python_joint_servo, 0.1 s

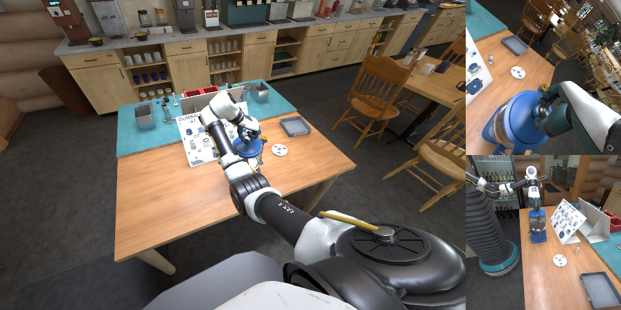R joints 44 0 64 -39 -108 83, 554 -332 315, -1 1 -100, -9 -100 -1, 25, tips 16 28 124, 24 68 125, 6 68 125, -10 40 66, -21 40 59. Torso joints 458. Base. Head -25 48. Camera 65 -37 838, 61 -28 -75, -42 -91 0
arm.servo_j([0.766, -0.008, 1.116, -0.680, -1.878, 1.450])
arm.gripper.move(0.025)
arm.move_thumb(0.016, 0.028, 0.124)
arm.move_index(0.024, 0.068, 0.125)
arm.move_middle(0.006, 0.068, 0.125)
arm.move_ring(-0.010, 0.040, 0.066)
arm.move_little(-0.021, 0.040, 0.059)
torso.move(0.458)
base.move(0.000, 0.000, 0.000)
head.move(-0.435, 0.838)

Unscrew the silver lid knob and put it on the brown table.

arm.servo_j([0.611, 0.025, 1.417, -0.555, -1.691, 0.953])
arm.gripper.move(0.007)
arm.move_thumb(0.020, 0.064, 0.108)
arm.move_index(0.021, 0.047, 0.118)
arm.move_middle(0.005, 0.048, 0.117)
arm.move_ring(-0.010, 0.040, 0.063)
arm.move_little(-0.021, 0.040, 0.056)
head.move(-0.432, 0.839)
